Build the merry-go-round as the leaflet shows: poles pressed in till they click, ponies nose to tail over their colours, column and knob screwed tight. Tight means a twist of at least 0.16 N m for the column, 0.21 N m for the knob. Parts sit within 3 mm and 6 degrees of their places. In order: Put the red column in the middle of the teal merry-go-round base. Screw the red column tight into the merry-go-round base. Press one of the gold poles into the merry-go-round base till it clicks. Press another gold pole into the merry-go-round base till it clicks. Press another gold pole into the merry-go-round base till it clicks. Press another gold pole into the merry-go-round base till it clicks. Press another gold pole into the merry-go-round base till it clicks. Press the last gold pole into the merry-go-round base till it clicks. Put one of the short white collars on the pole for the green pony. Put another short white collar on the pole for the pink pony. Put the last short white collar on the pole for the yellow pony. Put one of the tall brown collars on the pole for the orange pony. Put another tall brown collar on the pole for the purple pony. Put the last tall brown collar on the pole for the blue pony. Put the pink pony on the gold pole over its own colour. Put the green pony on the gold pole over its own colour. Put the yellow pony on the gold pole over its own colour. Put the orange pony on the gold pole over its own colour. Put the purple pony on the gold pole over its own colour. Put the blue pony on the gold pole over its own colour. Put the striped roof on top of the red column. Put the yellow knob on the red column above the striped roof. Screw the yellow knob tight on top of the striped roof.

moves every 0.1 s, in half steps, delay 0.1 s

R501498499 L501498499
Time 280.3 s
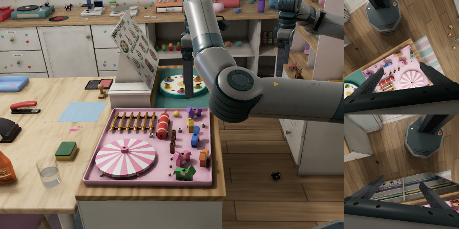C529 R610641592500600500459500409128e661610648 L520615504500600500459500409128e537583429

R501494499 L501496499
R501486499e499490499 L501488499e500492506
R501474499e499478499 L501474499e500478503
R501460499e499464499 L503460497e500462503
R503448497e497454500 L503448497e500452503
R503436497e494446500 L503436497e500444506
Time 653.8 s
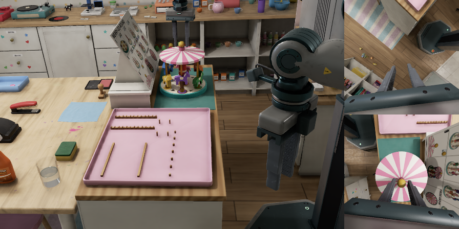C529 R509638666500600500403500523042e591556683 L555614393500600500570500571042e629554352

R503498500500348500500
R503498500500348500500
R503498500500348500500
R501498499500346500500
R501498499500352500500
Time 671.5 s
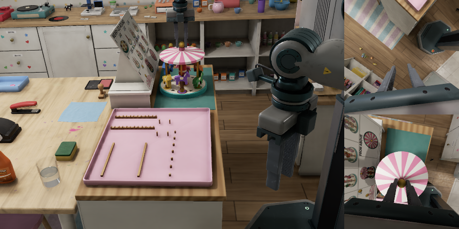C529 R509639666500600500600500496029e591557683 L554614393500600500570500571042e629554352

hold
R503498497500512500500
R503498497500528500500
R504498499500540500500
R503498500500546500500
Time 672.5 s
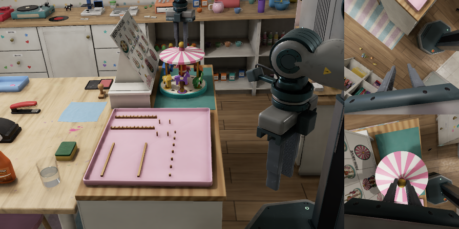C529 R509639665500600500592500461029e591557683 L554614393500600500570500571042e629554352

hold
hold
hold
hold
R503498500500502500527
hold
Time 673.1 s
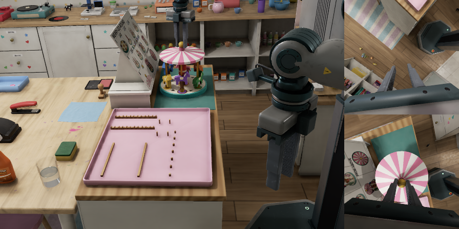C529 R509639665500600500587500451029e591557683 L554614393500600500570500571042e629554352

hold
hold
R503494500
R503470500
R504440499500500500514
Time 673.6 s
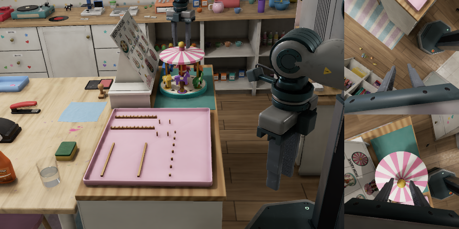C529 R509639666500600500587500451056e591557683 L555614393500600500570500571042e629554352

R513410485
R529396467
R554408444
R575428425
R591450409
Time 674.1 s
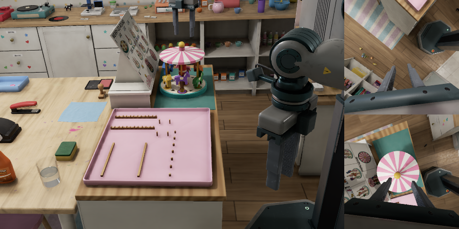C529 R514622660500600500587500451070e595550684 L554614393500600500570500571042e629554352

R594464404
R581474413
R564478431
R541486456
hold
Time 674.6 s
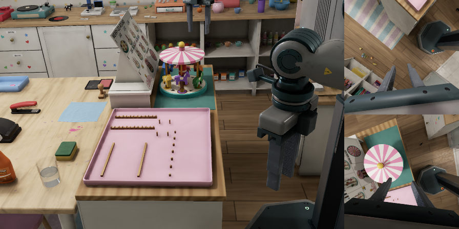C529 R529615643500600501587501451070e603538685 L555614392500600500570500571042e629554352

hold
hold
hold
hold
hold
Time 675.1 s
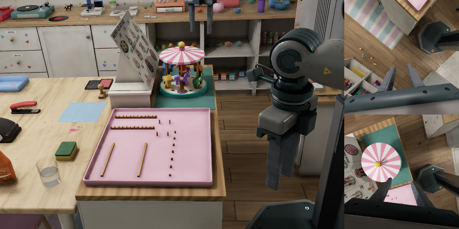C529 R531614642500600500587500451070e604537685 L554614393500600500570500571042e629554352

hold
hold
hold
hold
hold
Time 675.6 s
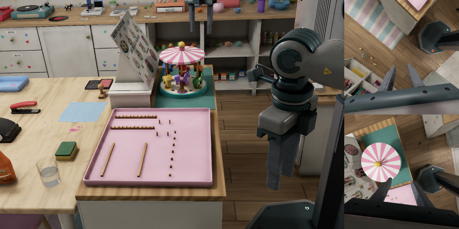C529 R531614642500600500587500451070e604537685 L555614392500600500570500571042e629554352

done
